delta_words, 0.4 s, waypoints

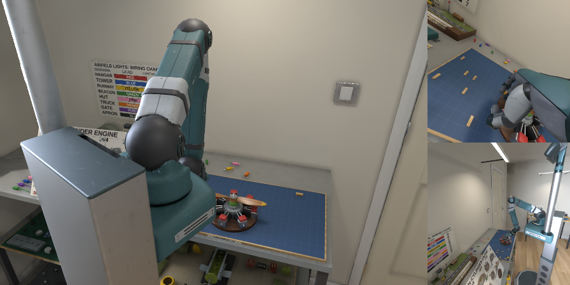R -69 689 905, -16 98 8, 42 0 91, 20, tips 16 23 106, 17 72 107, 6 44 74. Base. Camera 794, 0 47 89, 100 1 0

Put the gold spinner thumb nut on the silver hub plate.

R left 155 down 19 near 1 tipnear 1 ccw 30 tipright 3t500500500i500500500m500500500 B500500500
